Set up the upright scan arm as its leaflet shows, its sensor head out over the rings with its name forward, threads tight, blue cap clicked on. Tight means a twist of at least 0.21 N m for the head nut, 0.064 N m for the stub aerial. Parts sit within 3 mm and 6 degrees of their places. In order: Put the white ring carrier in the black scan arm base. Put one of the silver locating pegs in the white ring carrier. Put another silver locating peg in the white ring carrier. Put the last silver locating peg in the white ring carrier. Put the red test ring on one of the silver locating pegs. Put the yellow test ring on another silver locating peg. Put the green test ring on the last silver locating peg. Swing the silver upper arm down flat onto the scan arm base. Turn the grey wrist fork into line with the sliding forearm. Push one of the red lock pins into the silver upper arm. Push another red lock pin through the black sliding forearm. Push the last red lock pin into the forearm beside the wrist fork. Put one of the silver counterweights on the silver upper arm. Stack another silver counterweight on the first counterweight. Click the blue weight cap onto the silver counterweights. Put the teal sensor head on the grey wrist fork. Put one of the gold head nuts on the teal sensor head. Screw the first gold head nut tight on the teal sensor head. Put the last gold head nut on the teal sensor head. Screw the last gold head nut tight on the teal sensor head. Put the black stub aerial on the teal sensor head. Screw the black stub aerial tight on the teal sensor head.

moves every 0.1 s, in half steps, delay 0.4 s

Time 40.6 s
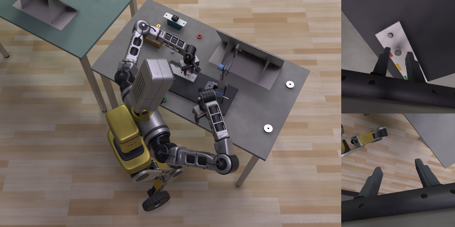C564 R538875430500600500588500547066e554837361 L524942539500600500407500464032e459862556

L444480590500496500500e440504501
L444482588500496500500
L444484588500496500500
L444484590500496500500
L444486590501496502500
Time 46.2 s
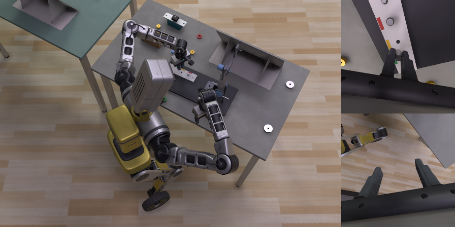C564 R538875430500600500588500547066e554837361 L513940545500600501415500448013e444864558

L504510500497500499500
L508518498
L507520496
L504516498
L500514500
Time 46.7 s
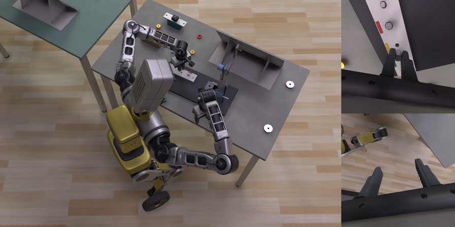C564 R538875430500600500588500547066e554837361 L513941544500600500415500448013e445865558

L498512501
L498512501
L500514500e506498499
L500510500
hold
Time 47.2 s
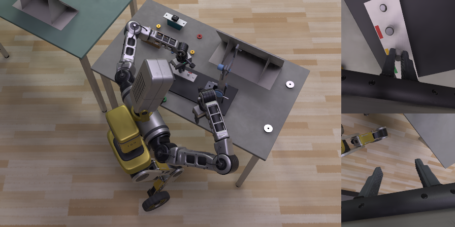C564 R538875430500600500588500547066e554837361 L514946544500600499415500448013e448866558

hold
L500502500500500500519
hold
hold
hold
L500486500
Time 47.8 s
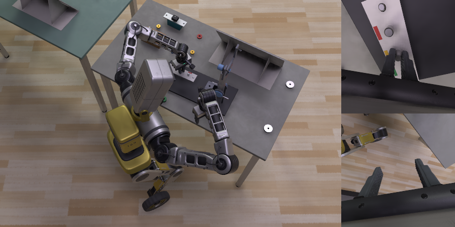C564 R538875430500600500588500547066e554837361 L514948544500600499415500448013e448866558

L500464500
L492450515
L474448542500498500500
L460456567500496500500
L449466581500496500500
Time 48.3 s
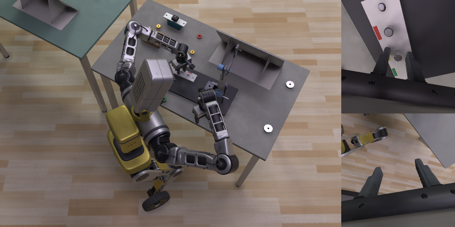C564 R538875430500600500588500547066e554837361 L514947544500600499415500448032e448866558

L444474586501496502500
L445478588501496502500
L445482588500496500500
L444484588500496500500
L444484590501496502500
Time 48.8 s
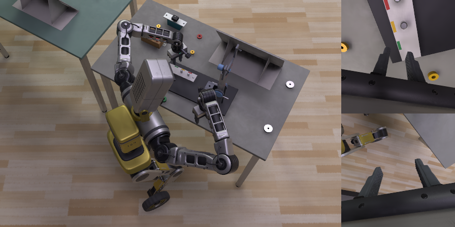C564 R538875430500600500588500547066e554837361 L506935556501600499416500446032e435865558

L446486589501496502500
L446488589501496502500e487500496
L444488588502496499500e492494497
L444488590502496499500
L444492590501496502500
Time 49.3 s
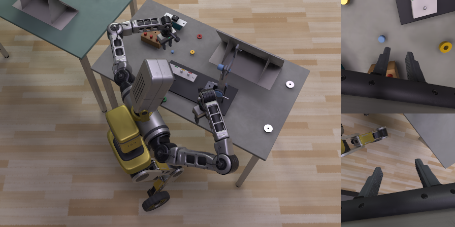C564 R538875430500600500588500547066e554837361 L491930580500600499418500443032e423868556

L444496590501496502500
L444498590503496501500
L451502580503496501500
L460512567501496502500
L474516546
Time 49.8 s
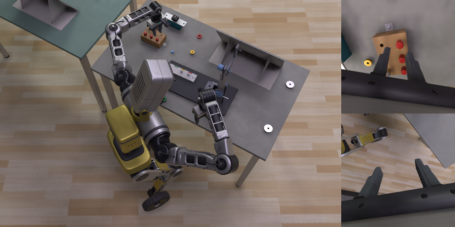C564 R538875430500600500588500547066e554837361 L476927604501600499420500440032e423867556

hold
L500502504
hold
hold
L501520497
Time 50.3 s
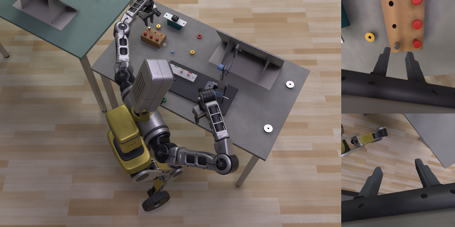C564 R538875430500600500588500547066e554837361 L464928623500600499422499437032e434868558

L501540497502500499500
L499552498
L500550500
L500542500
L500530500
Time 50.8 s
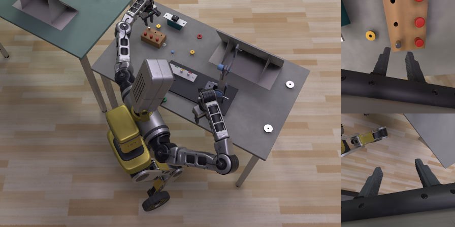C564 R538875430500600500588500547066e554837361 L464930623500600500422500438032e434868558

L500516500
hold
hold
hold
L500500500500500500468
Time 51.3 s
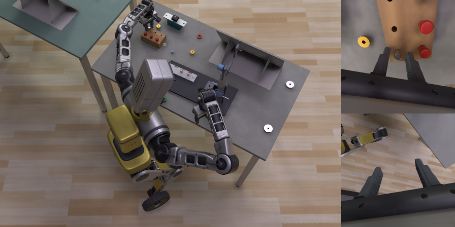C564 R538875430500600500588500547066e554837361 L464942623500600500422500437032e435872558

hold
hold
hold
L500490500
L500474500
L507454487500498500500
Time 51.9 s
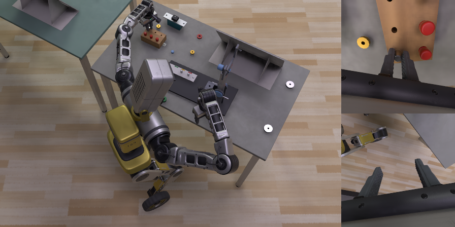C564 R538875430500600500588500547066e554837361 L464942623500600500422500438013e435873558

L517436467
L530440443
L540460420
L549482406498498501500
L551494401
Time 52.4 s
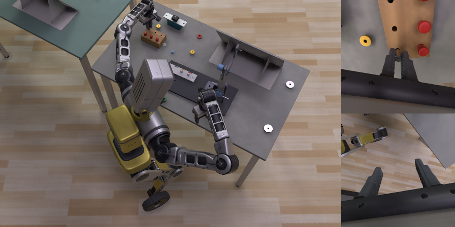C564 R538875430500600500588500547066e554837361 L464937622500600500422500437013e433871558

L551502401
L551508401497498499500
L553514400e502496499
L553518400e512492501
L551520401500498500500e518490504
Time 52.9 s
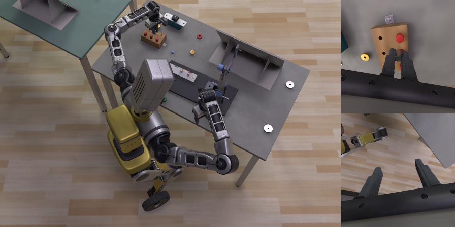C564 R538875430500600500588500547066e554837361 L475928602500600501423500436013e420869555

L552522403
L550524403
L550528403497498499500
L545532415
L535538431
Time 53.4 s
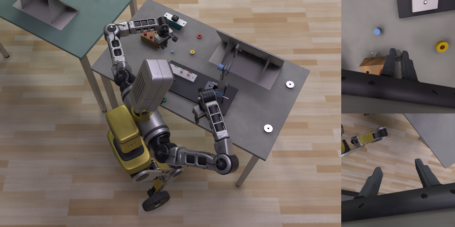C564 R538875430500600500588500547066e554837361 L489931575500600501424500435013e420868556

L522532455
L510516479
L503502496
hold
hold
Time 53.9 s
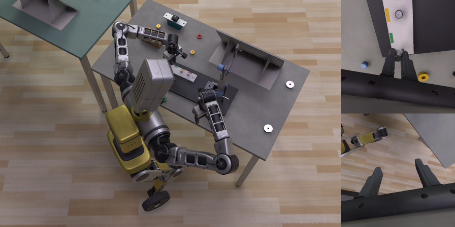C564 R538875430500600500588500547066e554837361 L502939552500600501425500434013e432867558

hold
L504508500e509494500
L508518498
L506518499
L502516499
L500512500
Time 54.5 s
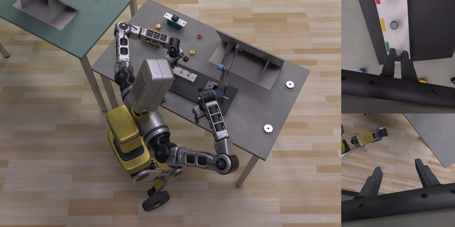C564 R538875430500600500588500547066e554837361 L503941550500600500425500434013e434867558

L500512500
L500514500
L500516500
L500510500
hold
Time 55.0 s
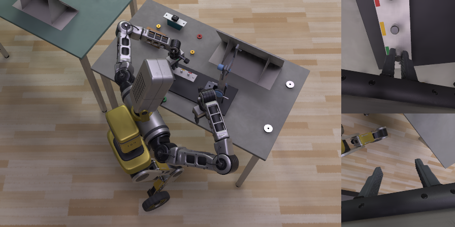C564 R538875430500600500588500547066e554837361 L504945550500600500425500434013e436867558

hold
L500502500500500500540
hold
hold
hold
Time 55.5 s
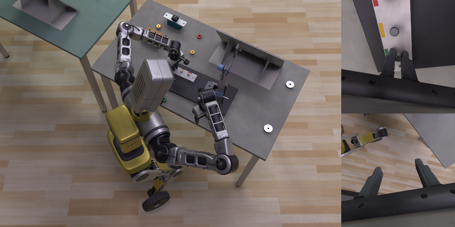C564 R538875430500600500588500547066e554837361 L504948549500600500425500434013e437868558

L500488500
L500466500
L503454505504492498500
L510456515507480492500
L517466530507470487500
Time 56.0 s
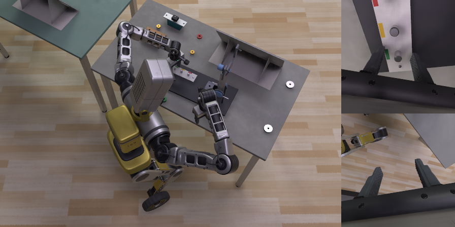C564 R538875430500600500588500547066e554837361 L504948549500600500425500434053e437868558

L522474540507468487500
L525480546509468487500
L526484547508468485500
L527484549507468483500
L527486549507468483500e502492499
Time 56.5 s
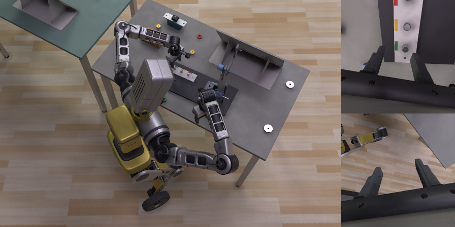C564 R538875430500600500588500547066e554837361 L506938554506600505437508423053e433866558

L527490549505468484500
L527490549504468482500
L527492549504470482500
L527492549504470480500
L527492549504470480500
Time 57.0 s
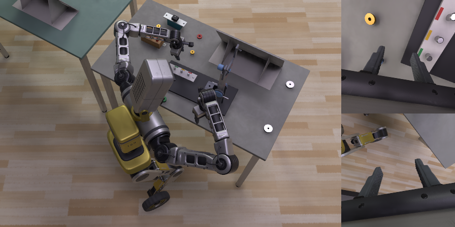C564 R538875430500600500588500547066e554837361 L513933567517597515464521409053e433865558

L527494549504470480500
L528494551501470479500
L527496549500472478500
L527498549500472478500
L527498549500472478500
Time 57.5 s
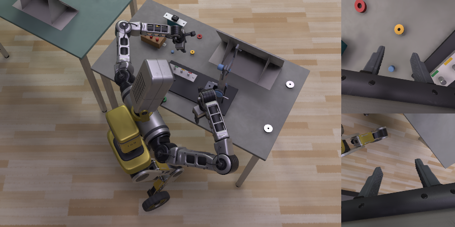C564 R538875430500600500588500547066e554837361 L520931580527593525495527404053e435865558

L527502549500472478500
L527504549499472476500
L526508547497472477500
L523514547496474475500e521508501
L522520540496476475500e518510500
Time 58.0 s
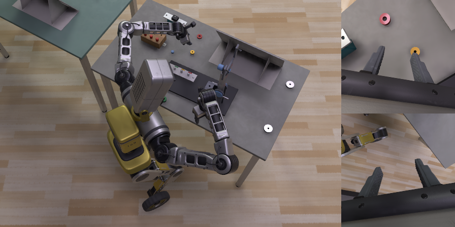C564 R538875430500600500588500547066e554837361 L528931594538586534527525407053e438867558

L519526533496476475500e515512499
L512528525496474473500
L507526514496476473500
L504518507496482479500
L501508502497490490500
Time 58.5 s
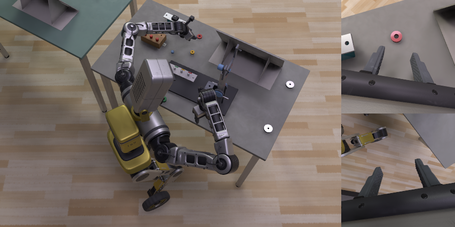C564 R538875430500600500588500547066e554837361 L534934606547578542553513416053e444869559

hold
L500500500500500500500
hold
L508502507
L522506518
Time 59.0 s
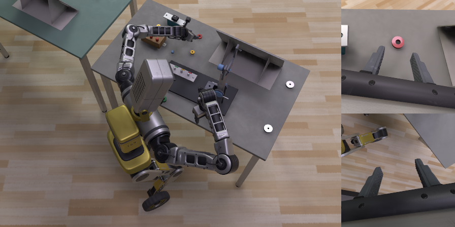C564 R538875430500600500588500547066e554837361 L536939609552571547567500426053e444873559

L537516529
L547528537
L541540533
L526546521
L509546509
L502536504
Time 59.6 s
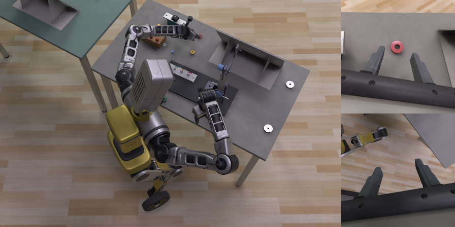C564 R538875430500600500588500547066e554837361 L540941612553571547567500425053e451875558

L501524502
hold
hold
hold
L500500500500502500460
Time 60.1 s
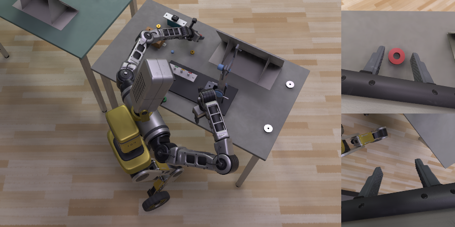C564 R538875430500600500588500547066e554837361 L546952617553571547567500425053e463883555

L500500500500502500460
L498500501500500500464
hold
L500492500
L500478500
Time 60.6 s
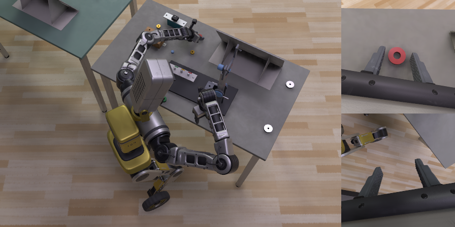C564 R538875430500600500588500547066e554837361 L546953617553571547566500425036e463884554

L496466488499508503500
L489458470496522506500
L481462449496532509500
L475468436496538511500
L471476429496538509500
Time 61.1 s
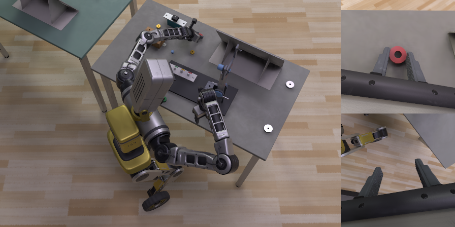C564 R538875430500600500588500547066e554837361 L546951617553571547566500425033e462883555

L470480426495538507500
L469484424496538506500e445484505
L471484425496540506500
L469486424496540504500
L469486424496540502500
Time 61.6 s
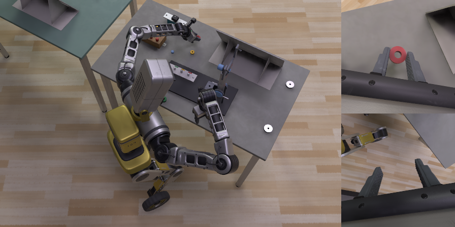C564 R538875430500600500588500547066e554837361 L541942604558576530543502410033e448876558

L469488424498538501500
L469490424496538500500
L469490424495540498500
L467490425496540497500
L467492425498538496500
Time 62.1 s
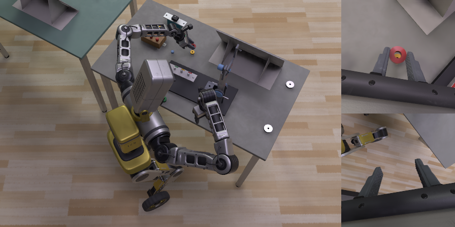C564 R538875430500600500588500547066e554837362 L533938584561579506509501400033e434874558

L469494424497538495500
L470496426496538493500
L468498427494538492500
L471504436496538491500
L477512449496538488500
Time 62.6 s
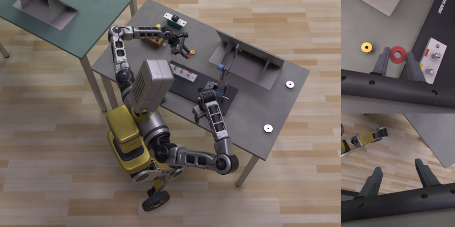C564 R538875430500600500588500547066e554837362 L524935564560578483474499403033e423874556

L486512467496528491500
hold
L499502498500504500500
hold
hold
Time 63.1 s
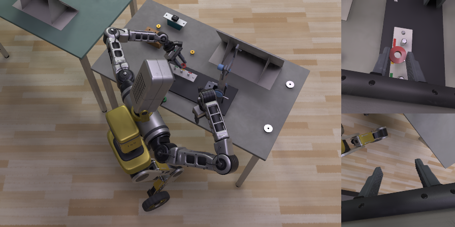C564 R538875430500600500588500547066e554837362 L517935546556572460442500418033e418875555

L521504483508500507500
L540506469515500513500e547492514
L545508469516498514500
L533510477514498511500
L518516487
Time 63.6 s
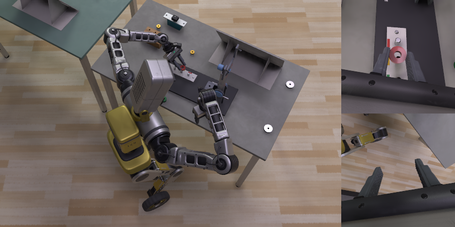C564 R538875430500600500588500547066e554837362 L516936544555571456437500422033e418875555

L506516495504500503500
L500516500
L500514500
L500518500
L500522500
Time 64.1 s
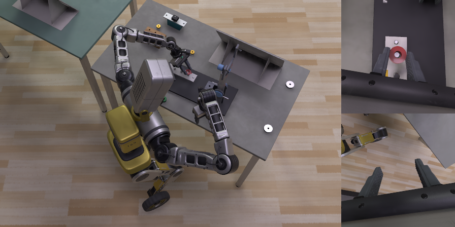C564 R538875430500600500588500547066e554837361 L525939538548580465438503422033e429874558

L500522500
L500520500
L500512500
hold
hold
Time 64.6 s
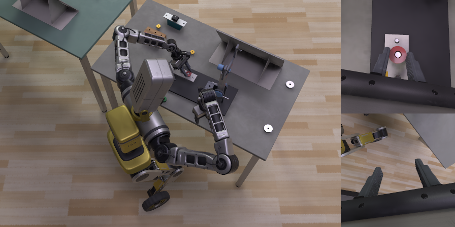C564 R538875430500600500588500547066e554837361 L525944538547581465438503422033e431875558

L500504500500500500520
hold
hold
hold
hold
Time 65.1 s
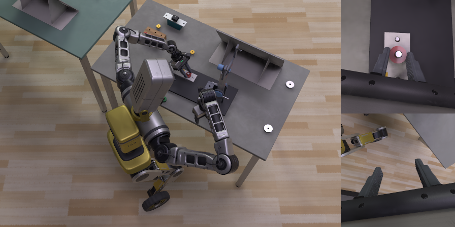C564 R538875430500600500588500547066e554837361 L525946538547581465437503422033e431876558

hold
hold
hold
L500492500
L500480500
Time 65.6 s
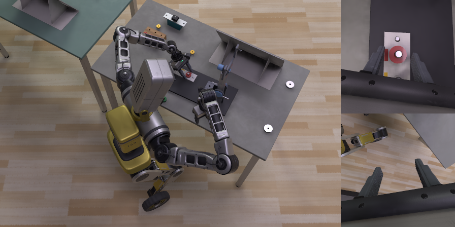C564 R538875430500600500588500547066e554837361 L525947538547581465437503422053e432876558

L497476499504500507500
L495478498513500516500
L491482496519500524500
L488484495521500528500
L487484493521500528500
L487486493521500528500
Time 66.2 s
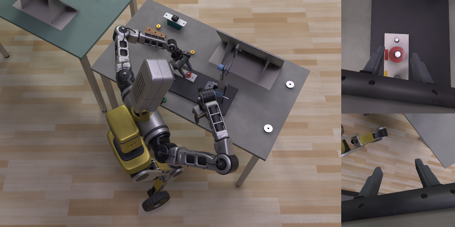C564 R538875430500600500588500547066e554837361 L524943538544583467437502422053e431875558

L486486494521500528500
L487488496520500526500
L487490496520500526500e549474496
L488490495521502528500
L492490497517500521500
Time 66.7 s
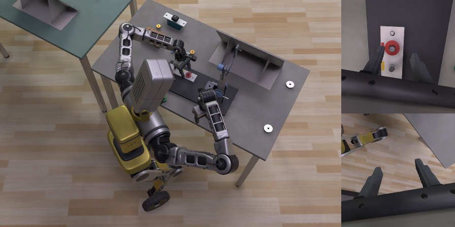C564 R538875430500600500588500547066e554837361 L521939536522596484437501422053e439871559

L496496500507500510500
L498500501502500504500
hold
hold
B498500498
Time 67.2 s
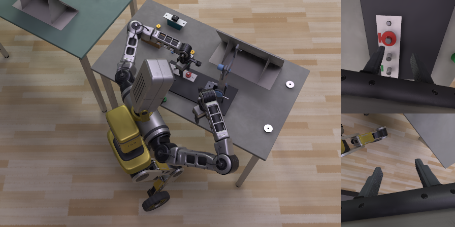C564 R538875430500600500588500547066e554837361 L518936535501600500437501423053e451865558

B494500492
B487500483
B480500473
B473501463
L499498498 B467502455
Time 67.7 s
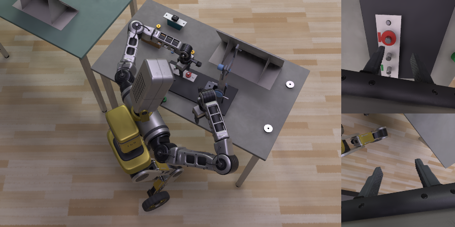C564 R537875429500600500589500546066e554837361 L518936535500600500436500423053e452865557

R499500498 L501500497 B462502447
B457502440
B452503434
B448503429
B445504425
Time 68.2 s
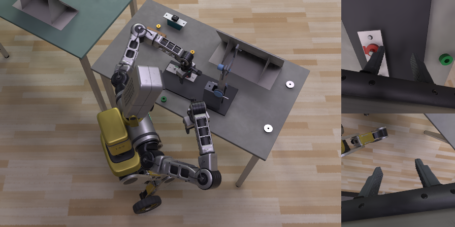C564 R524875413500600500594500535066e535837346 L519936520500600500427500432053e455865552

B443504421
B442505419
B441505418
L500500500 B440505418
R498500501 B441504418
